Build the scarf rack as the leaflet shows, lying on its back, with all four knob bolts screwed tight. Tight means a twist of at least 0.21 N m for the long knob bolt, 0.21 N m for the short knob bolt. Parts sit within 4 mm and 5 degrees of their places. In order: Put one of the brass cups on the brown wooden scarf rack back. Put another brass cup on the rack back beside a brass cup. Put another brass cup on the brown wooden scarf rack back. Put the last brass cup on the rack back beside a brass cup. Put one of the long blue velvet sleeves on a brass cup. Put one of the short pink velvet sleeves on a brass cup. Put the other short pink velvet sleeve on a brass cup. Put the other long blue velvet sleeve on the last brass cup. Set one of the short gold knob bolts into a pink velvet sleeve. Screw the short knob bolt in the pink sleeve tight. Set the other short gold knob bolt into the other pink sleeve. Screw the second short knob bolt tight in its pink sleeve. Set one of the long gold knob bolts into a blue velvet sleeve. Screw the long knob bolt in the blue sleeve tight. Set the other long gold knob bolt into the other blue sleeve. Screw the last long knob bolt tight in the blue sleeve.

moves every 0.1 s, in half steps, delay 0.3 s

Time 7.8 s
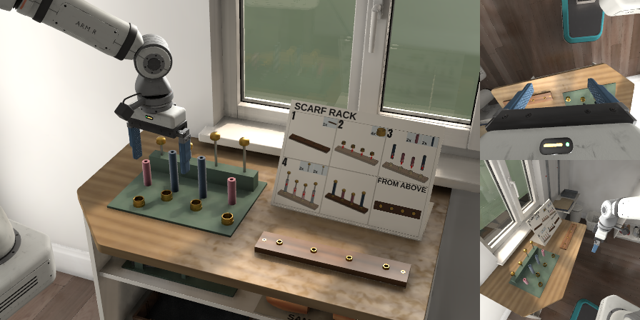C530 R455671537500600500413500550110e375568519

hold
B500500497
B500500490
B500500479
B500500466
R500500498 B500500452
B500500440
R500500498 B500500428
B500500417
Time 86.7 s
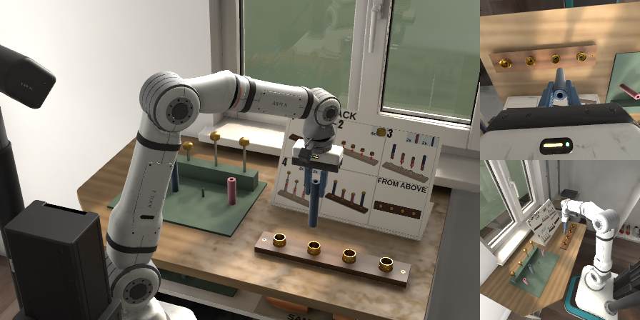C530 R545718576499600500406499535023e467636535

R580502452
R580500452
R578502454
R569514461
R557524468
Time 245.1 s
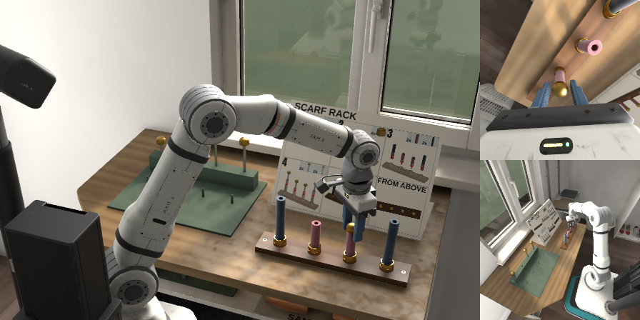C530 R562736563500600501464499593045e481642535

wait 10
R500500500500488500500
R500500500500464500500
R500500500500446500500
R500498500500438500500
R500498500500438498500
R500500500500438498500
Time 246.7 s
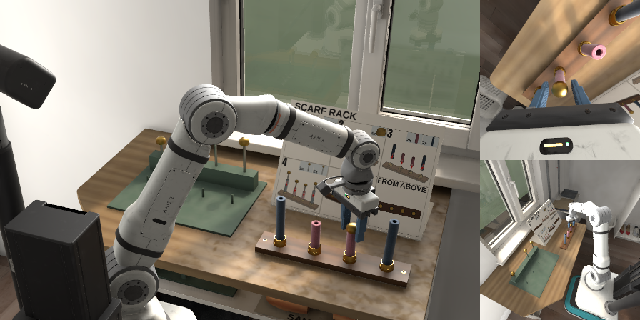C530 R562736563500600501448499585045e481642535

R498500498500438500500
R500500498500438500500
R500500500500438498500
R500500500500450498500
R500500500500476500500
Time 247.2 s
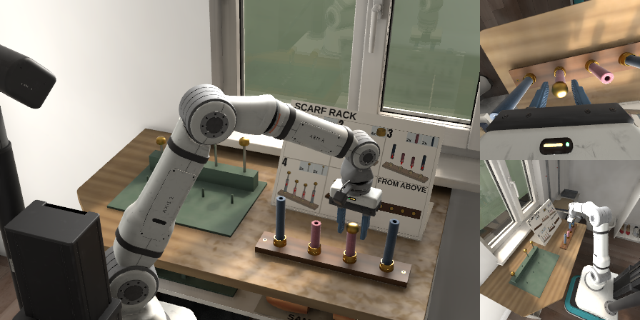C530 R562736563500600501407500537045e481641535

hold
R500500500498500500500
hold
R500500500500500500500
hold
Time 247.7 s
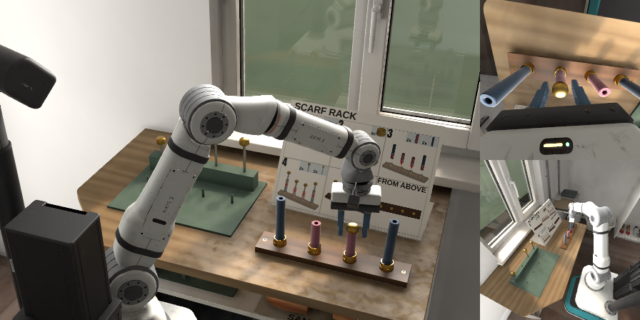C530 R562736563500600501401500515045e481641535

hold
R500498500500500500495
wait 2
R500500500500500500495
hold
R500500500500500500495
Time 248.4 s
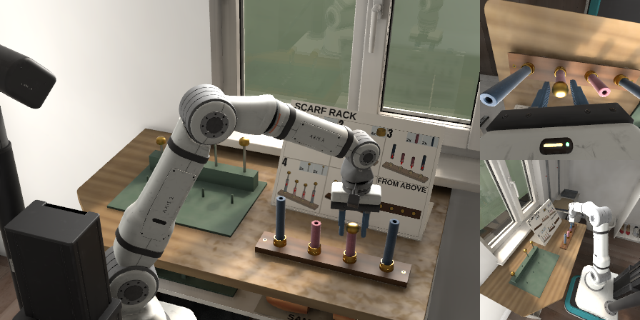C530 R562736563501600501401500515040e481641535

hold
R500500500500500500495
hold
R500500500500500500495
hold
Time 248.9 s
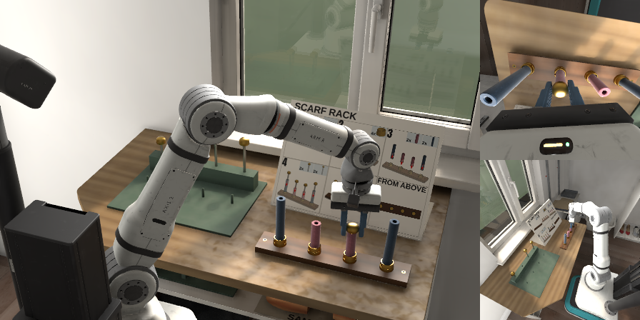C530 R562736563500600501401500515030e481641535

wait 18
R500500500500504500500
R500500500500512500500
R500500500500520500500
R500500500500522500500
R500500500500522500500
R500500500500524500500
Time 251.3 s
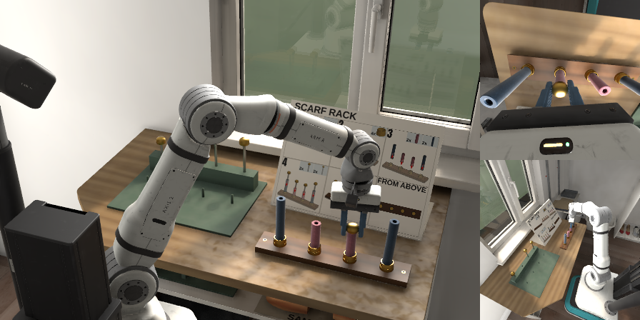C530 R562736563500600501403500523030e481641535

R500500500500524500500
R500500500500522500500
R500500500500522500500
R500500500500494500500
hold
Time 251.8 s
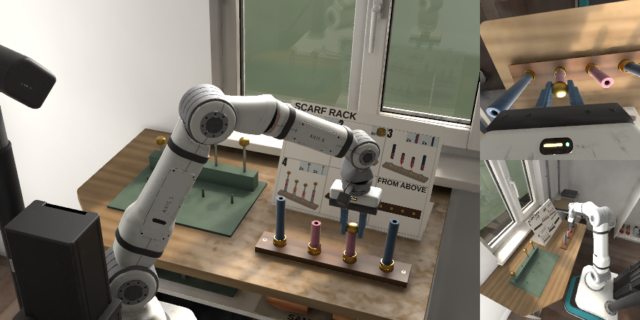C530 R562736563501600501409500540030e481641535

hold
hold
hold
R500500500500500500516
hold
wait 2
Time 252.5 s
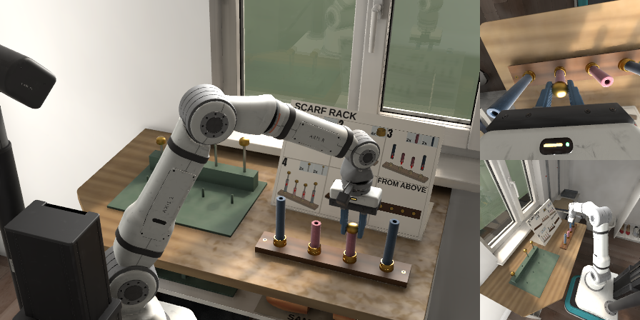C530 R562736563500600501408500540029e481641535

hold
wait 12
R500500500500488500500
R500500500500464500500
R500500500500446500500
R500498500500440500500
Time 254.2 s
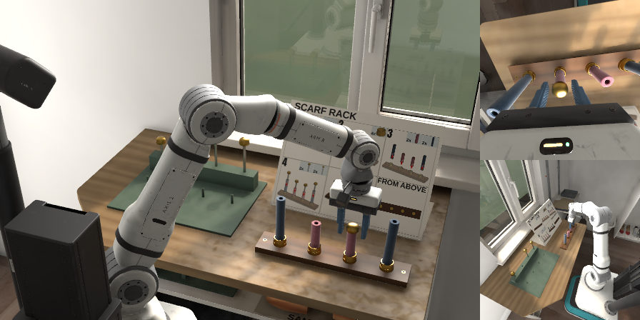C530 R562736563501600501408500539045e481641535

R500498500500438498500
R500500500500438498500
R500500498500438500500
R500500498500438500500
R500500500500438498500
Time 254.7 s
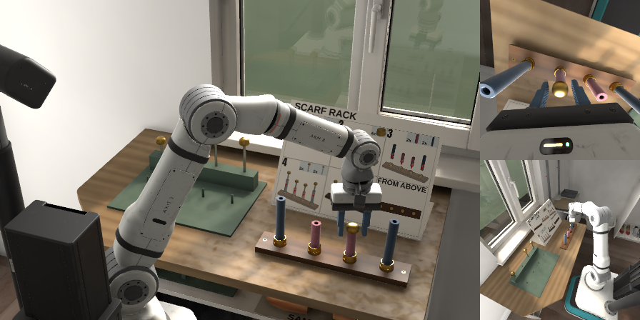C530 R562736563501600501401501489045e481641535

R498500500500450498500
R500500500500474500500
hold
hold
hold
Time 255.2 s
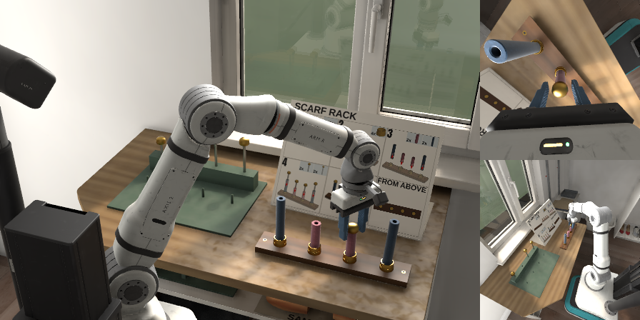C530 R562736563501600501418501443045e481641535

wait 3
R498500500500500500460
R498500500500500500460
R500498500500500500460
hold
R500500500500500500463
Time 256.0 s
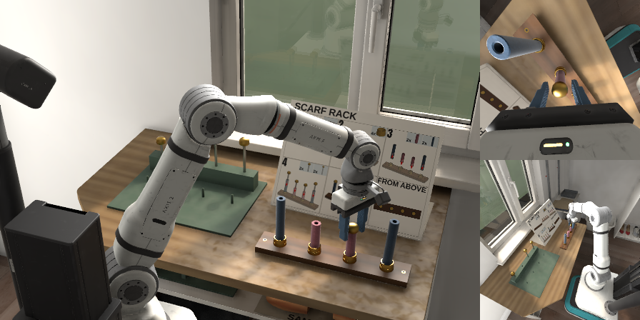C530 R562736563500600502419501441045e481641535

hold
hold
hold
hold
hold
hold
R500500500
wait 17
R500500500500504500500
R500500500500512500500
R500500500500520500500
R500500500500524500500
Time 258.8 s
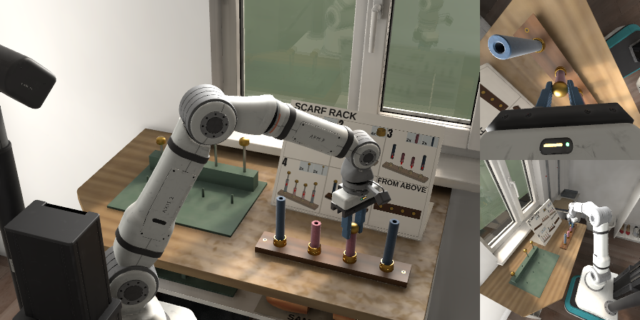C530 R562736563500600501419501441029e481641535

R500500500500524500500
R500500500500524500500
R500500500500524500500
R500500500500522500500
R500500500500522500500
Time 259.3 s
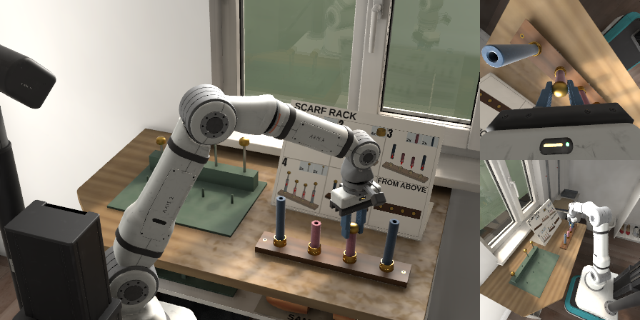C530 R562736563500600501410501456029e481641535

R500500500500494500500
hold
hold
hold
hold
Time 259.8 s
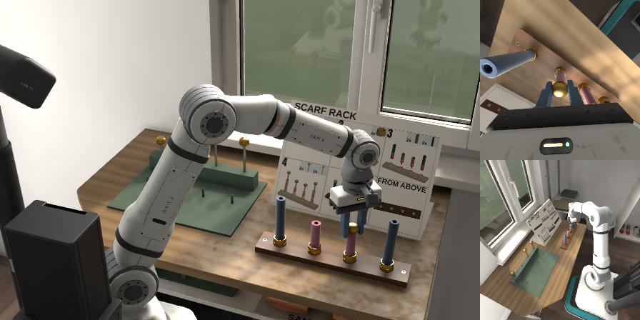C530 R562736563500600501406501465029e481642535

R500500500500498500517
hold
hold
hold
hold
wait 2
